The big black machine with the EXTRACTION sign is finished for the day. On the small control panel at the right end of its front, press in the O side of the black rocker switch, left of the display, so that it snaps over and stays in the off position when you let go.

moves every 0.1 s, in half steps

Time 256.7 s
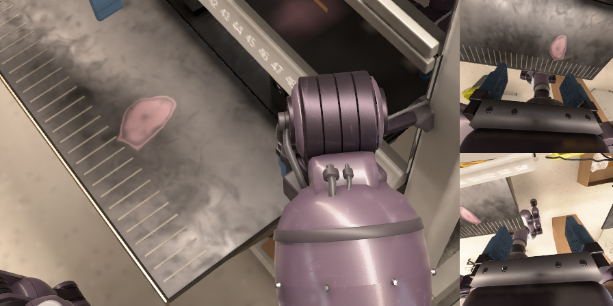C562 R512688326500600500560500420094e509681249 L440694408500600500560500420094e377681457

R500500500500500500492
R500502502
R497502503502502500485e497492495
R494506509504504499500e496488493
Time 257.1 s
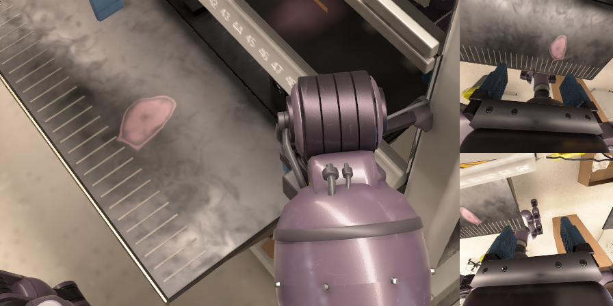C562 R512689327500600500559500419079e509680249 L440694408500600500560500420094e377681457

R489510512506506499493e496488493
R486514517509508498500e496488493
R483520521511512498492e494484492
R480520526513514499500e496490493
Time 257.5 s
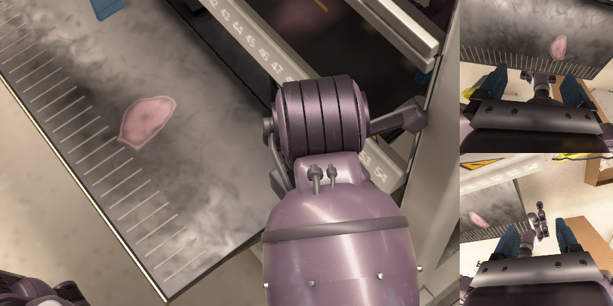C562 R509692331501600506553505416064e508678247 L440694408500600500560500420094e377682457

R477522528515516499493e497498493
R478526532517516498500
R478530534517518498492
R475530537519520496500
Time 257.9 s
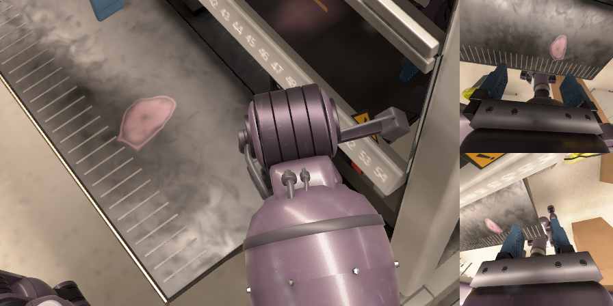C562 R504697337504598517543514411049e508678247 L440694408500600500560500420094e377681457

R472528541521522497492
R472528543523524497500
R474530543523526497493
R476532544524526495500
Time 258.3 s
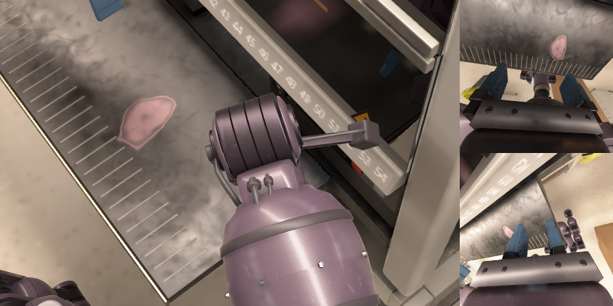C562 R499703345511594531528527408034e509681248 L440694408500600500560500420094e377681457

R477534546526526496492
R477534546526528496500
R479532545528528496493
R482530543528528496500
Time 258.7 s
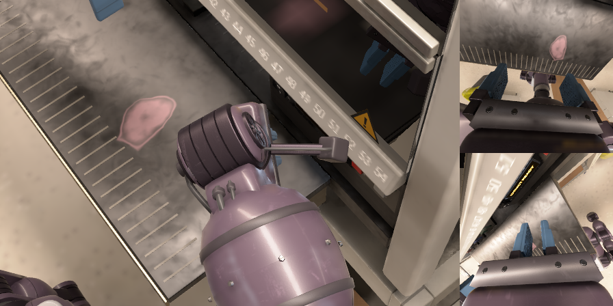C562 R494710355521587545511543411019e511686253 L440694408500600500560500420094e377681457

R484530543528528496492
R486528542528528496500
R487526540528530496496e508526535
R491522537528530496500
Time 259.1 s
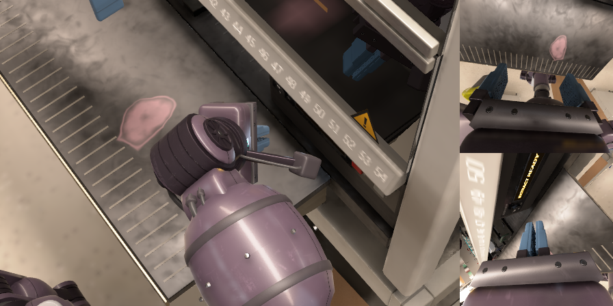C562 R492715363533577555495559420004e513692259 L440694408500600500560500420094e377681457

R491520537526528496495
R496520534526528496500
R499518533526528496500
R501516531526528496500
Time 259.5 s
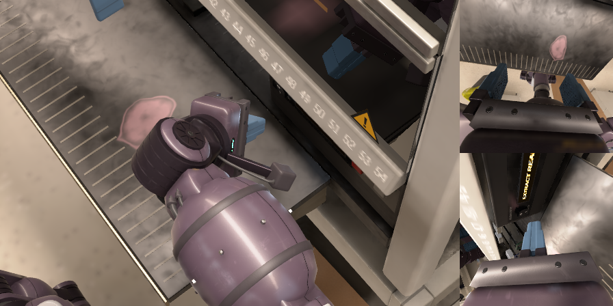C562 R491719370546566560482573434000e514699267 L440694408500600500560500420094e377681457

R502514529526526496500
R504516528524526495500
R505514524524524495500
R507510522521522497500
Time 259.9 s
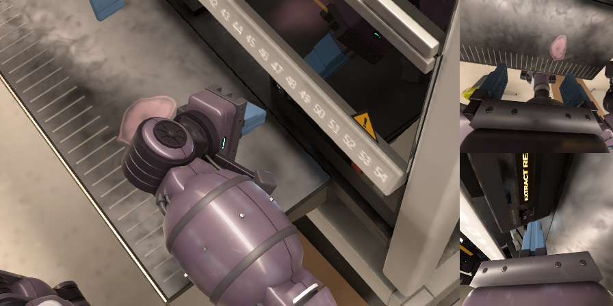C562 R492722375558554561474583451000e514707276 L440694408500600500560500420094e377681457

R508508520519522496500
R508506518517520496500
R509508516517518498500
R507506514515516497500
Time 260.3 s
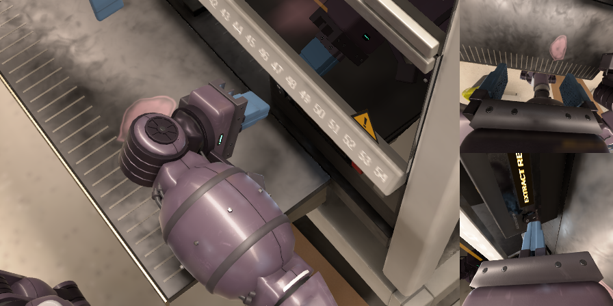C562 R493723379567546558470589466000e513712282 L440694408500600500560500420094e377681457

R508506510513514497500
R506504510511512498500e498506516
R506504508509510498500e501494513
R503500507506508499500e502484511
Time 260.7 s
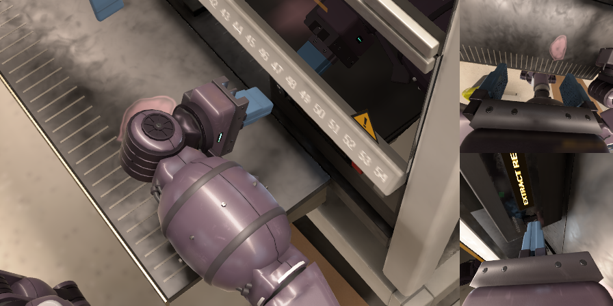C562 R495724381573540556469591474000e512714285 L440694408500600500560500420094e377681457

R501500504504504499500e503482507
R501500502e501486502
R502504500502502500500e502496500
R502500500
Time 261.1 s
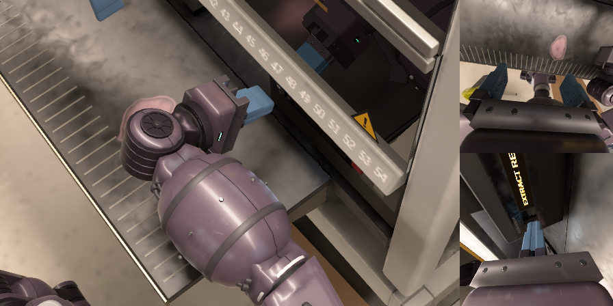C562 R495724381574539555468592477000e513711286 L440694408500600500560500420094e377681457

R498500500500500500500
hold
R502500500
R507500504
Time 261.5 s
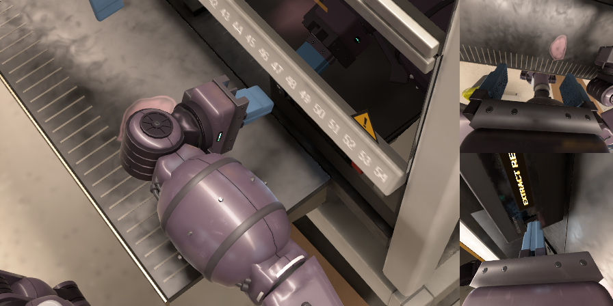C562 R495724381574539555468592477000e513711286 L440694408500600500560500420094e377681457

R510500509
R512500511
R512500509
R512500509
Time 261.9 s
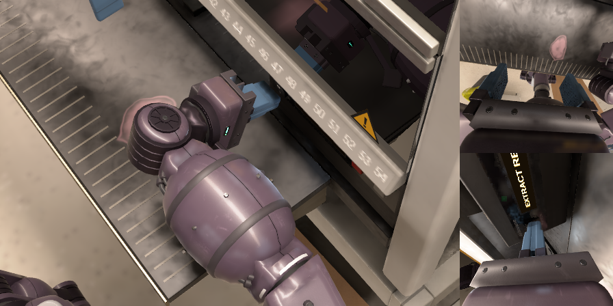C562 R498724383574539555468592477000e513711286 L440694408500600500560500420094e377681457

R513500507
R509500506
R507500504
R507500504
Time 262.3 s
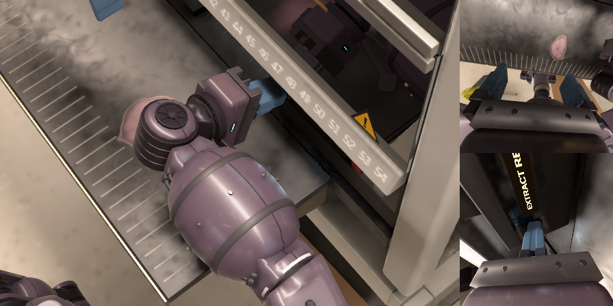C562 R499724384574539555468592477000e513711286 L440694408500600500560500420094e377681457

R507500506
R507500506
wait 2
R501500502
R500500500500500502500
R495498495497500503500
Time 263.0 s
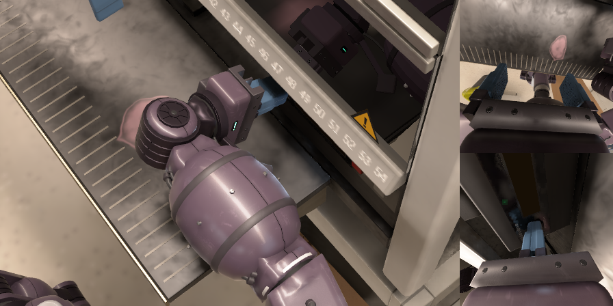C562 R500724384573540555468592477000e513711286 L440694408500600500560500420094e377681457

R488498489497500505500
R481494483497500505500
R475492482494500507519
R472488479494500507500
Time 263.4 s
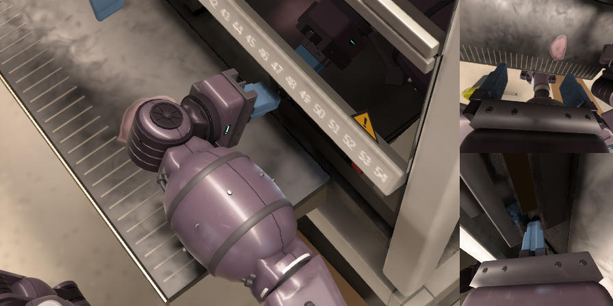C562 R496723382572544554464590474000e513710286 L440694408500600500560500420094e377681457

R472486479494500509538
R472484477494500509500e504470501
R472480477491500510540e504452499
R471478473492500508537e502452499
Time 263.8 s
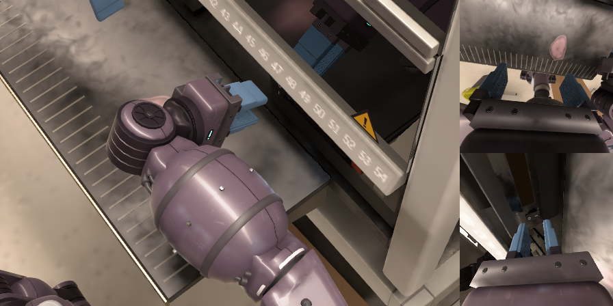C562 R491720377569551552459586470033e513704286 L440694408500600500560500420094e377682457

R471476473494500509540e503456497
R473476473494500509527e503462497
R480476479494500509532e501458496
R482476481494500507500e499464496
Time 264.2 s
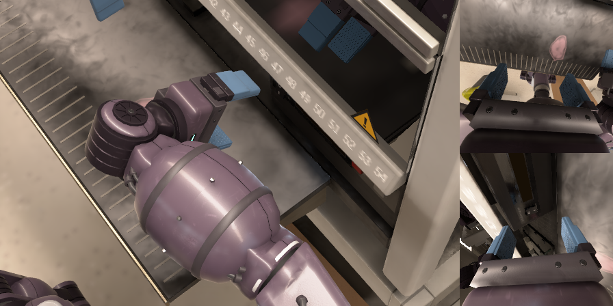C562 R486715372566557549454582466089e514696285 L441694408500600500560500420094e377682457

R484478482497500505500
R491484488497500503500
R496492493497500503500
R499496498
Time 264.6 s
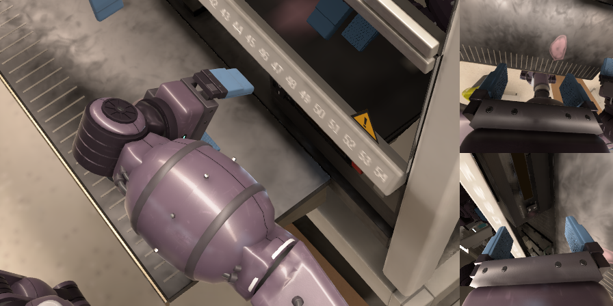C562 R483712369564560548452580464094e514692285 L440694408500600500560500420094e377681457

hold
hold
hold
hold
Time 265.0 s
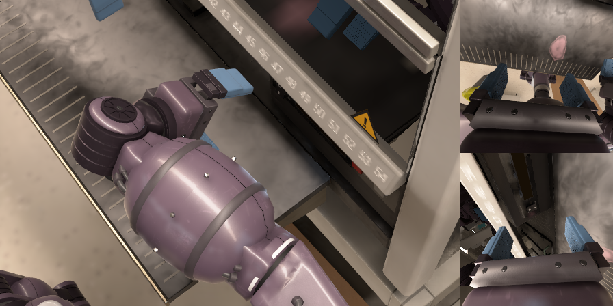C562 R483711369564561548451580464094e514692284 L440694408500600500560500420094e377681457

hold
hold
hold
hold
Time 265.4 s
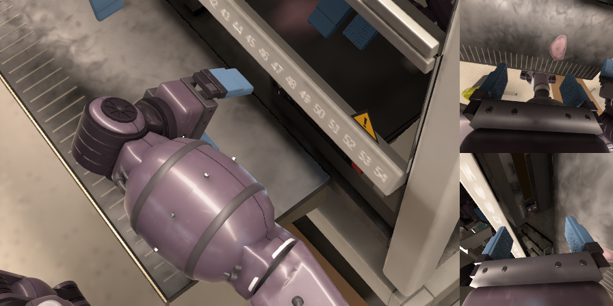C562 R483711369564561548451580464094e514692285 L440694408500600500560500420094e377681457

hold
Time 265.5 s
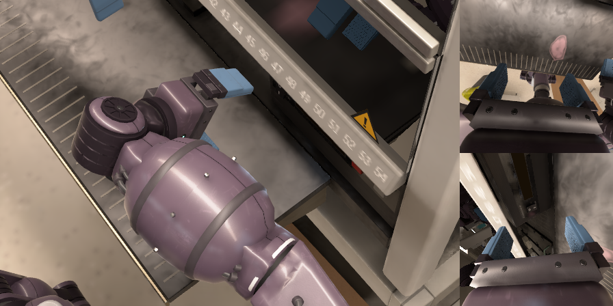C562 R483711369564561548451580464094e514692285 L440694408500600500560500420094e377681457

hold
hold
hold
hold
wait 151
done
